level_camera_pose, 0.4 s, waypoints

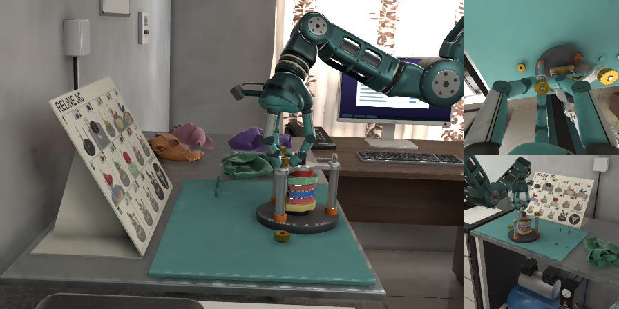R 104 250 1058, 0 100 0, 66 0 76, 21, tips 0 -18 152, 16 9 152, -17 10 152. Base. Camera 400, 1 23 97, 100 -3 0
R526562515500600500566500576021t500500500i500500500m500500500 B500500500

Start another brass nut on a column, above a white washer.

R526563515499600500595501531006t500514493i484492492m519488489
